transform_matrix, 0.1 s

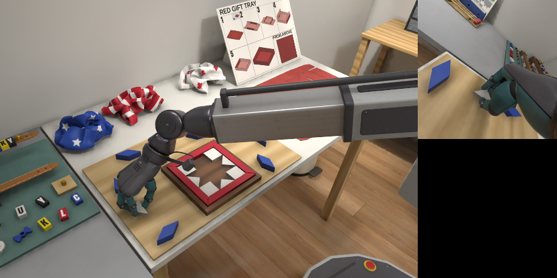R 445 667 825, 0 3 -100, -15 99 3, 16, tips 15 32 122, 24 63 123, 6 63 123, -8 30 74, -17 31 65. Base. Camera -87 800 1492, 66 -40 -64, -49 -87 4
matrix: -0.989 -0.147 -0.003 0.445 -0.147 0.989 0.028 0.667 -0.001 0.028 -1.000 0.825; gripper: 0.016; thumb: 0.015 0.032 0.122; index: 0.024 0.063 0.123; middle: 0.006 0.063 0.123; ring: -0.008 0.030 0.074; little: -0.017 0.031 0.065
base: 0.000 0.000 0.000

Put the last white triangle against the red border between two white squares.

matrix: -0.989 -0.147 -0.003 0.444 -0.147 0.989 0.028 0.667 -0.002 0.028 -1.000 0.840; gripper: 0.001; thumb: 0.017 0.043 0.118; index: 0.023 0.057 0.122; middle: 0.006 0.059 0.121; ring: -0.008 0.029 0.070; little: -0.016 0.030 0.061
